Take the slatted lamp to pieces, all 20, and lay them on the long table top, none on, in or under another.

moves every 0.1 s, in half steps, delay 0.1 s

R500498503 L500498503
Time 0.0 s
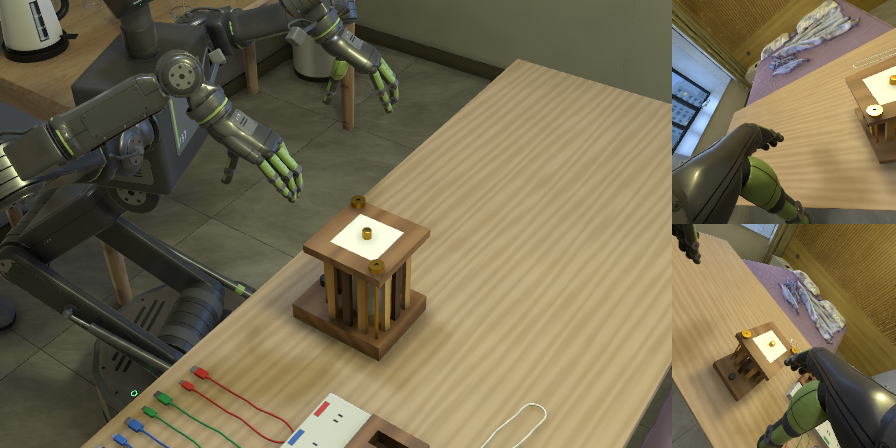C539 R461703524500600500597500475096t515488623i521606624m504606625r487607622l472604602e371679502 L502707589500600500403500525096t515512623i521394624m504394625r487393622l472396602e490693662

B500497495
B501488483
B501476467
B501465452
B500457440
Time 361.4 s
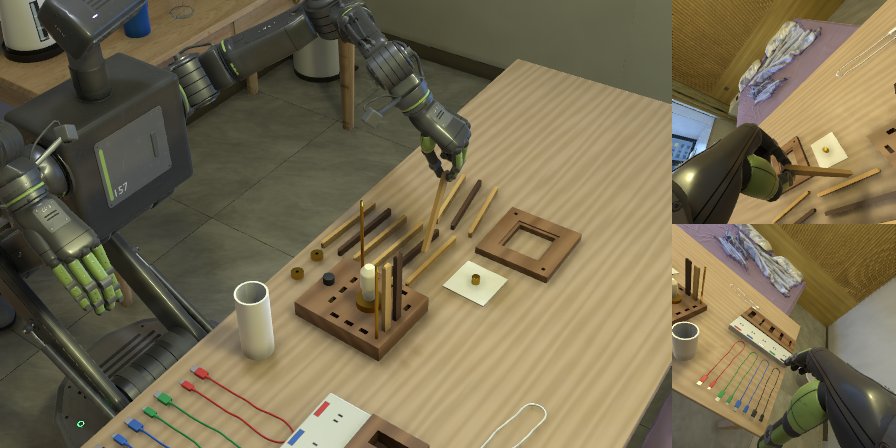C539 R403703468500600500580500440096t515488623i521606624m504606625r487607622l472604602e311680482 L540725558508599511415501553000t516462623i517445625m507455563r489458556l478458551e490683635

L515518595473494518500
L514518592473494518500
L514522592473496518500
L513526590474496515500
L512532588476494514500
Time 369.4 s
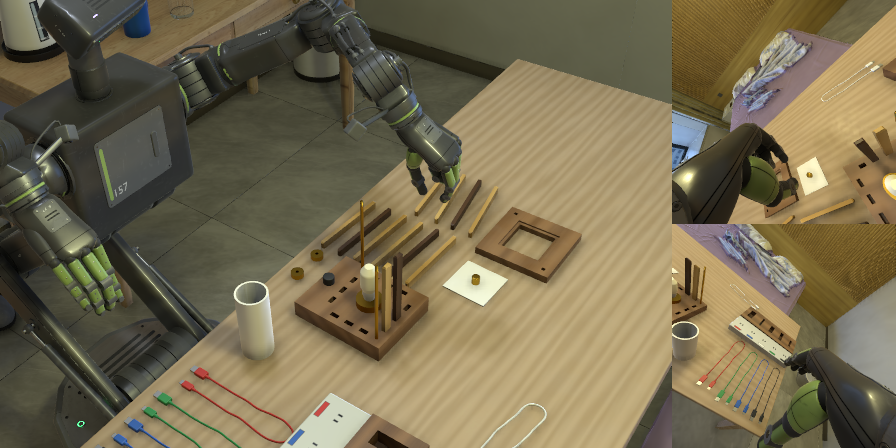C539 R403703468500600500580500440096t515488623i521606624m504606625r487607622l472604602e311679482 L530717531509599514418500557013t515473625i515433625m506457574r490460566l479461560e487678612

L439510426527506480500
L446520436523506482500
L458536450516504487500
L479542474508502493500
L493542492503502497500
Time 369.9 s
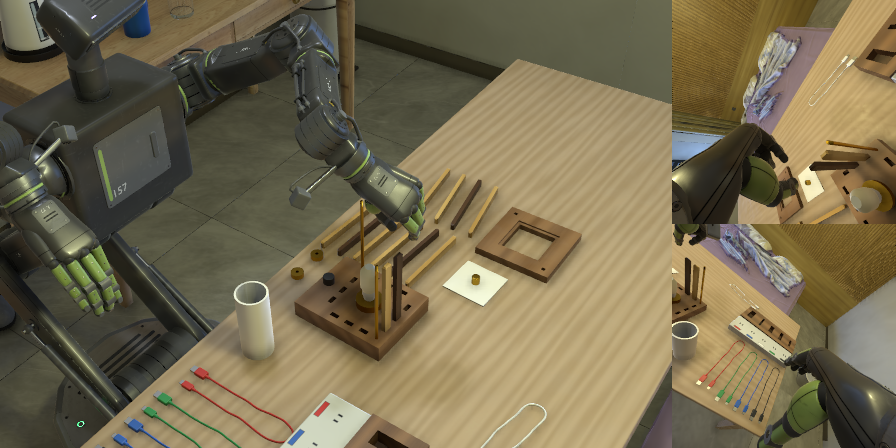C539 R402703468500600500580500440096t515488623i521606624m504606625r487607622l472604602e311679482 L517722512526591534421500561013t515473625i515433625m506457574r490460566l479461560e477678588

L499526503
hold
hold
hold
hold
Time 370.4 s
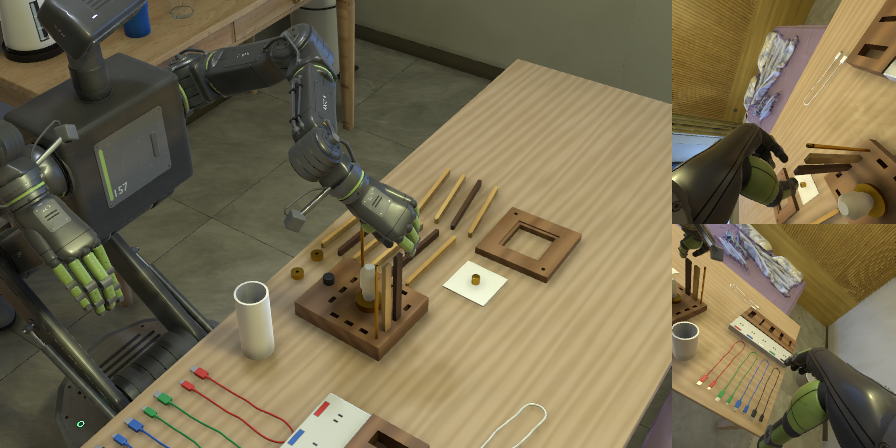C539 R403703468500600500580500440096t515488623i521606624m504606625r487607622l472604602e311679482 L516728511527590535421500562013t515473625i515433625m506457574r490460566l479461560e477680587

hold
L500498504
L500498506e496492502
hold
hold
hold
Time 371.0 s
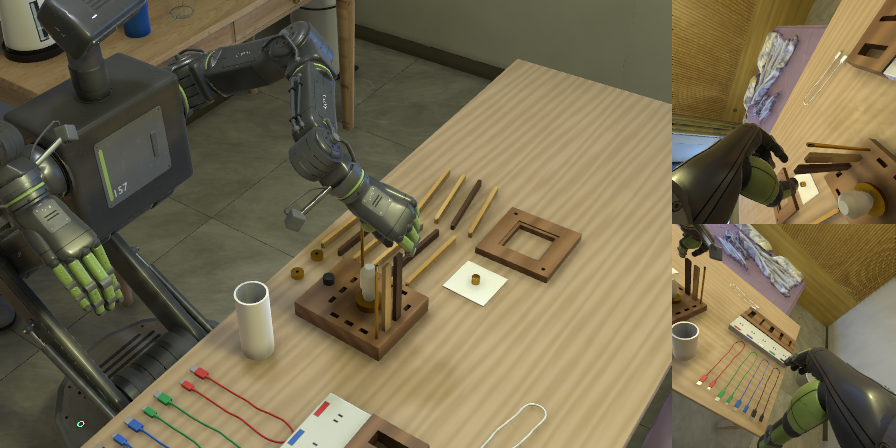C539 R403703468500600500580500440096t515488623i521606624m504606625r487607622l472604602e311679482 L516728512527590535421500562013t515473625i515433625m506457574r490460566l479461560e477679587

L499508503t500498499i500499500
L499518503t500498500i500502501
L500522504t500495499i500503500
L502520504t500497500
L499516503t500497499i500504499
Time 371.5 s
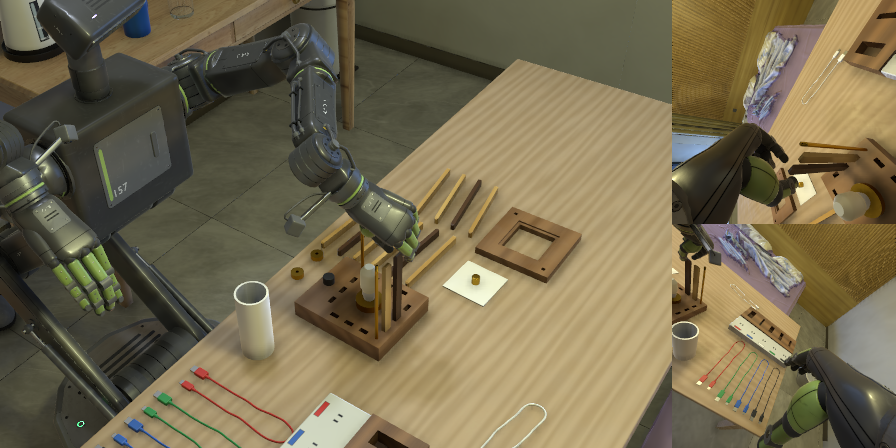C539 R403703468500600500580500440096t515488623i521606624m504606625r487607622l472604602e311679482 L516731512527590535421500562010t515471624i515434626m506457574r490460566l479461560e478681587

L499512503t500493498i501509498m500500498r500500498l500500498
Lt500499500i500502500m500499500r500499500l501500500
Lt500494498i501506498m500500498r500500499l500500499
Lt500502501i500498501m500500501r500500501l500500501
Lt500496499i500504499m500500499r500500499l500500499
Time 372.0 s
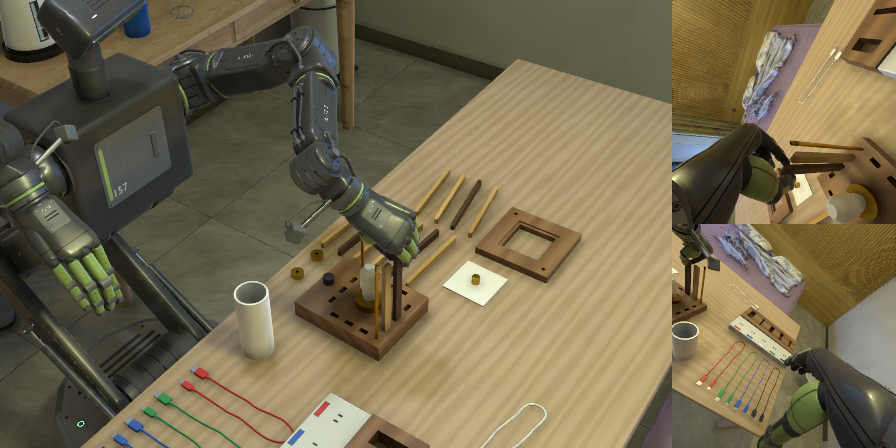C539 R403703468500600500580500440096t515488623i521606624m504606625r487607622l472604602e311679482 L516735512527590535421500562001t515465623i516441624m506456573r490459565l479461559e478682587

Lt500503501i499497501m500500501r500500501l500500501
Lt500495499i500505499m500500499r500500499l500500499
Lt501489497i502510497m500500497r500500497l500500497
Lt501486496i502513495l501500497
Lt501487496i502513495m500500497r500500497
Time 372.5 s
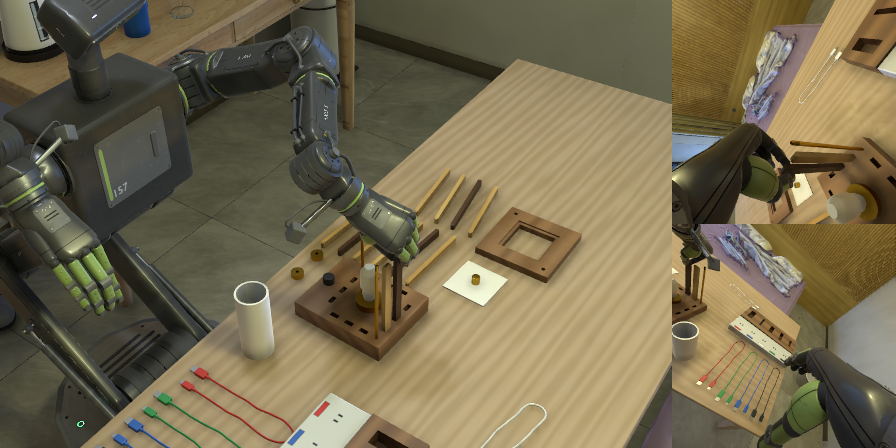C539 R403703468500600500580500440096t515488623i521606624m504606625r487607622l472604602e311679482 L516734512527590535421500562000t516463623i516443624m506456572r490460564l478461558e478682587

Lm500500497r500500497l501499498
Lm500500497l501499498
Lm500500497r500500497l500500498
Lm500500497r500499497l500500498
hold
L501492502t501487495m500500497r500499498l500499498
L501486502
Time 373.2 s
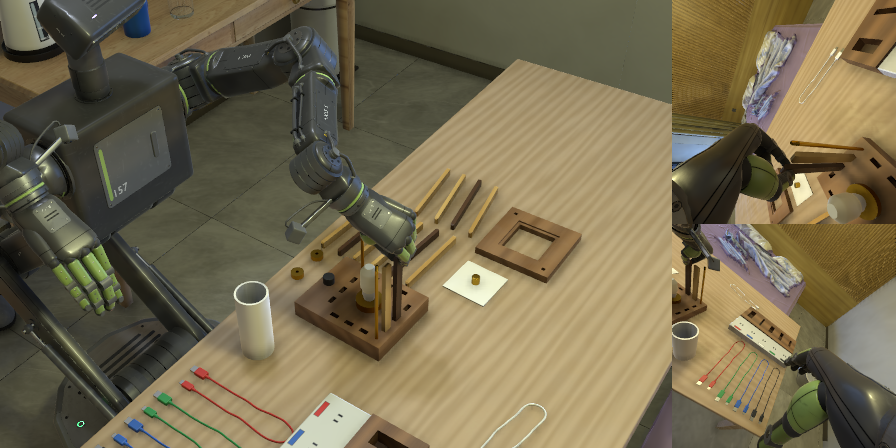C539 R403703468500600500580500440096t515488623i521606624m504606625r487607622l472604602e311679482 L516734512527590535421500562000t516462623i516444624m506456566r490459558l479460553e478682587

L499480503
L499476503m500499499r500499499l500499499
L499472503
L500470504
L504466509
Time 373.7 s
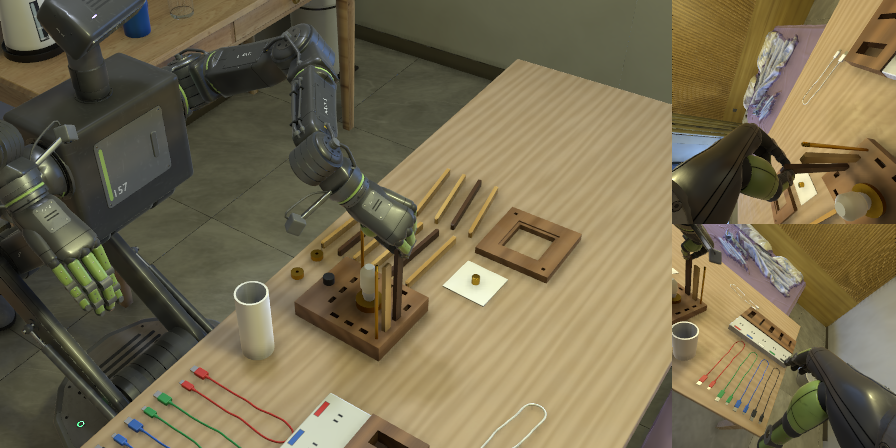C539 R403703468500600500580500440096t515488623i521606624m504606625r487607622l472604602e311679482 L516729512527590535421500562000t515461623i516444624m507455563r490458556l478458551e477680587

L512466519
L527470539498498501500e509484533
L543478558495496504500
L553486571495494504500
L557492576495494504500e527496565
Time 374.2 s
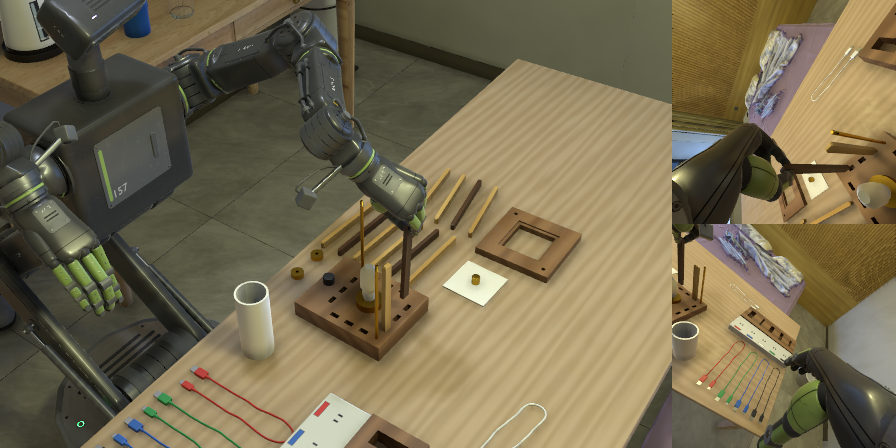C539 R403703468500600500580500440096t515488623i521606624m504606625r487607622l472604602e311679482 L521722519526591534420500561000t515461623i516444624m507455563r490458556l478458551e480677594

L557494576495494504500
L552496578495494504500
L540500583490496506500
L528504590480496510500e523508603
L517508595476494514500
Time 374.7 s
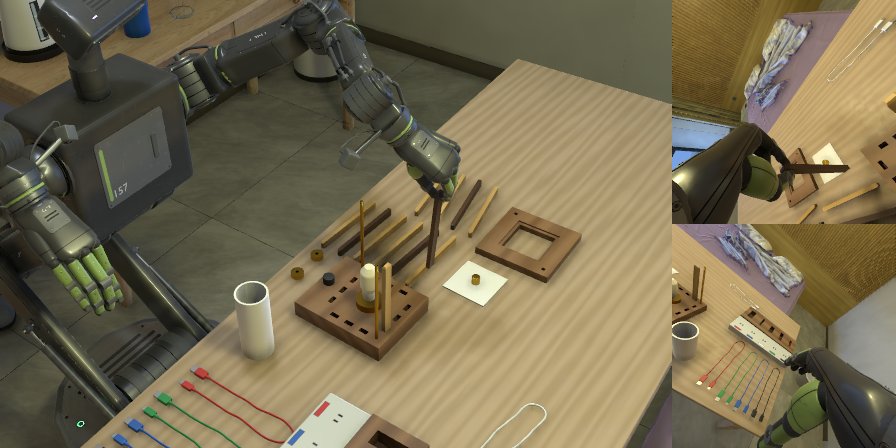C539 R403703468500600500580500440096t515488623i521606624m504606625r487607622l472604602e311680482 L535722539520593529418500557000t515461623i516444624m507455563r490458556l478458551e487678614

L508512594475494517500
L506514595473494518500
L507516597473494518500
L506516595473496518500e489542610
L506518595475496517500
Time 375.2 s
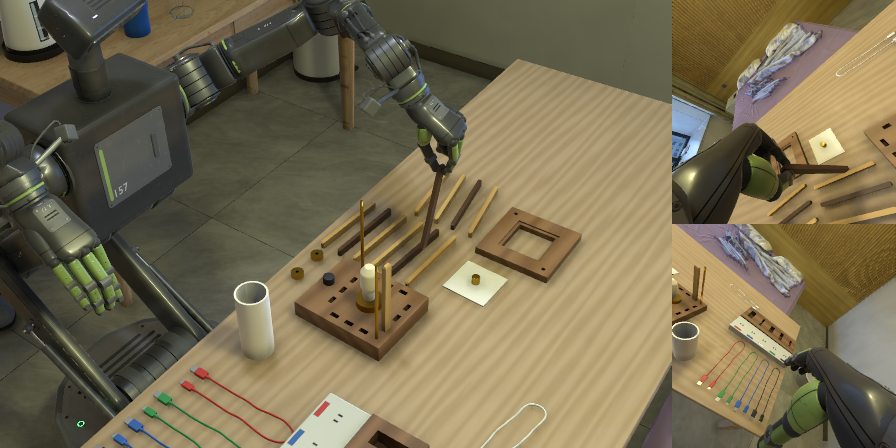C539 R403703468500600500580500440096t515488623i521606624m504606625r487607622l472604602e311680482 L538725564505600506415501552000t515461623i516444624m507455563r490458556l478458551e489686646

L507518596475494517500
L505522595475494517500
L503526592476496514500
L504534589477496514500
L505538586477496514500
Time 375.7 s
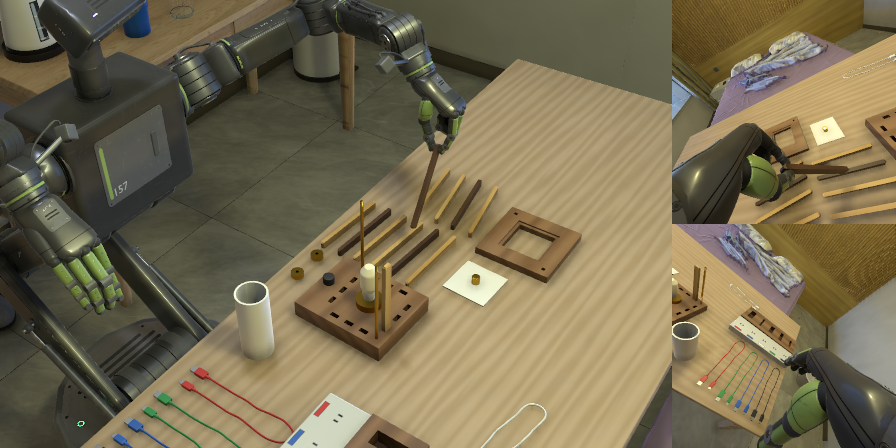C539 R403703469500600500580500440096t515488623i521606624m504606625r487607622l472604602e311679482 L539731588491598482412500548000t515461623i516444624m507455563r490458556l478458551e482701672

L507538586479496511500
L507538586479496511500
L506538584477496512500
L504538585477496512500
L504538585479496511500
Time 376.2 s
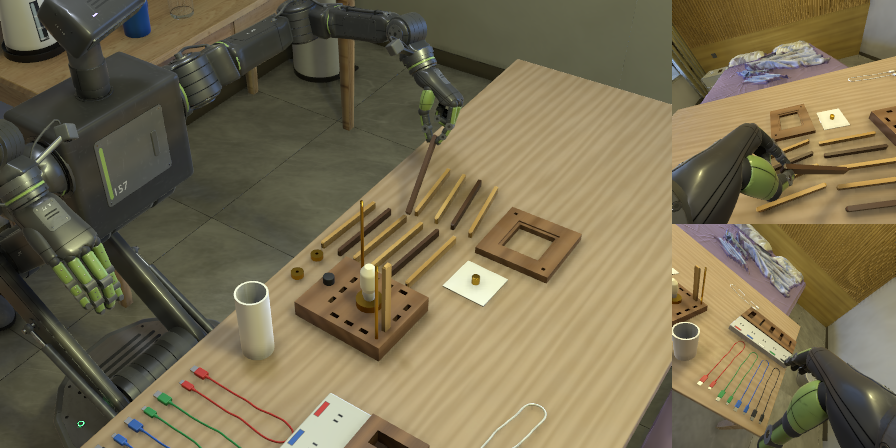C539 R403703469500600500580500440096t515488623i521606624m504606625r487607622l472604602e310679482 L540742611481590461410501545000t515461623i516444624m507455563r490458556l478458551e470714687

L504542578480496510500e464534523
L503548570480496510500
L503544544488498507500
L502538521t502488495r499499500
L500532504
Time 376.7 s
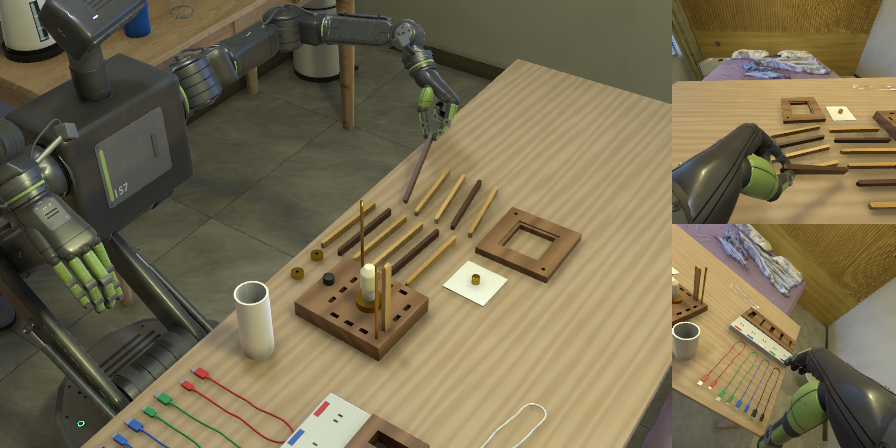C539 R403703469500600500580500440096t515488623i521606624m504606625r487607622l472604602e311680482 L541753630475580445409500541000t515461623i516444624m507455563r490458556l478458551e461721693

L500526500
L504528505
L506534510
L506538515
L506540515
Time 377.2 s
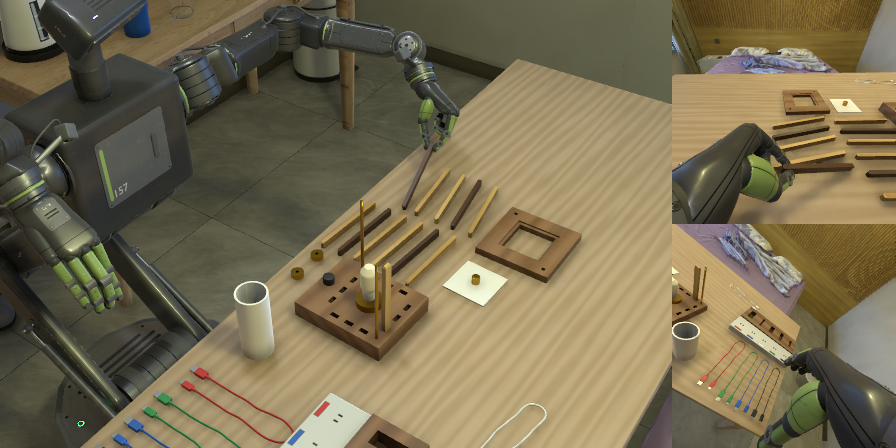C539 R403703469500600500580500440096t515488623i521606624m504606625r487607622l472604602e311680482 L542762632475580445409500542000t516461623i516444624m507455563r490457556l478458551e461721693

L505542511
L502540506
L503532503
L503526503
L503516501
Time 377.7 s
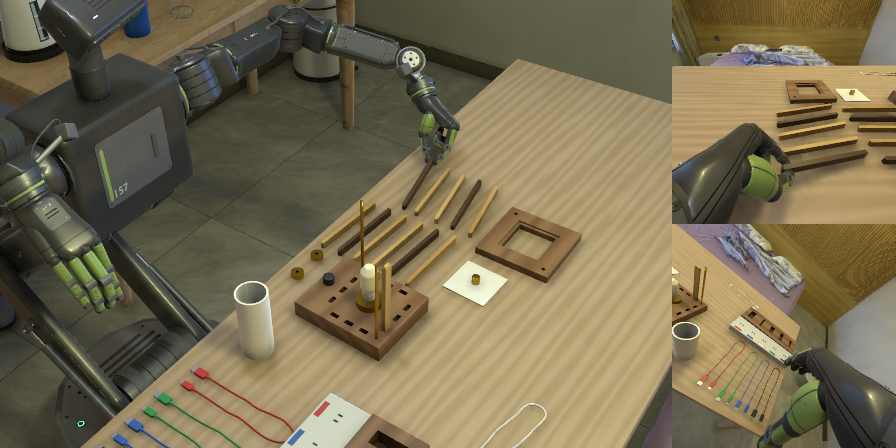C539 R403703469500600500580500440096t515488623i521606624m504606625r487607622l472604602e311680482 L543773635475580445409500542000t516461623i516444624m507455563r490457556l478458551e463720692

L500508500
hold
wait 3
L501498497
L500498494
hold
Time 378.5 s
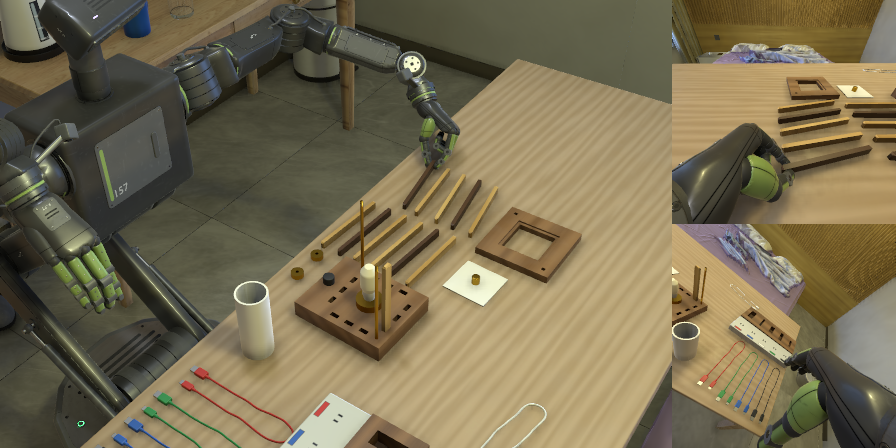C539 R403703469500600500580500440096t515488623i521606624m504606625r487607622l472604602e311680482 L543776635475580445409500542000t516461623i516444624m507455563r490457556l478458551e464720692

hold
hold
Lt501493498i501507498
Lt500499500i500501500
Lt500502500i500498500
Lt500503500i500497500
